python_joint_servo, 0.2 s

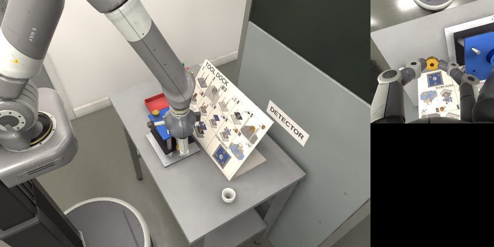R joints 10 28 -8 125 1 32 -108, 469 -131 1015, 0 0 -100, 28 96 0, 19, tips 0 -23 175, 30 126 155, 0 20 177, -30 126 155. Torso joints 915. Base. Camera 211 -651 1792, 31 58 -75, 88 -48 -1
arm.servo_j([0.181, 0.491, -0.147, 2.182, 0.013, 0.560, -1.881])
arm.gripper.move(0.019)
arm.move_thumb(0.000, -0.023, 0.175)
arm.move_index(0.030, 0.126, 0.155)
arm.move_middle(0.000, 0.020, 0.177)
arm.move_ring(-0.030, 0.126, 0.155)
torso.move(0.915)
base.move(0.000, 0.000, 0.000)

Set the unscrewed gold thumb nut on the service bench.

arm.servo_j([0.164, 0.550, -0.236, 2.153, 0.132, 0.540, -1.650])
arm.gripper.move(0.005)
arm.move_thumb(0.000, 0.000, 0.166)
arm.move_index(0.030, 0.126, 0.156)
arm.move_middle(0.000, -0.015, 0.160)
arm.move_ring(-0.030, 0.127, 0.155)
